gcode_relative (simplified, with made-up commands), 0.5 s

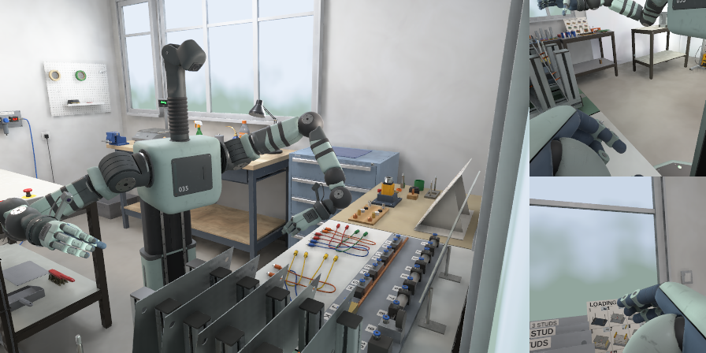R 447 -390 321, 56 72 -41, 81 -37 45, 81, tips 13 -10 103, 18 89 104, 3 90 105, -11 90 102. L 359 215 159, -68 -9 -73, -10 99 -2, 16, tips 13 -19 104, 13 -59 105, 5 -36 63, -9 -34 56. Base. Camera 1183 -559 632, -75 61 -25, 64 77 -1

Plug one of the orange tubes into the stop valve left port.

T1 G91 G1 X-0.4 Y-0.3 Z0.1
T2 G91 G1 X-0.9 Y0.1 Z-55.3 A0.0 B0.0 C0.0 S16.4
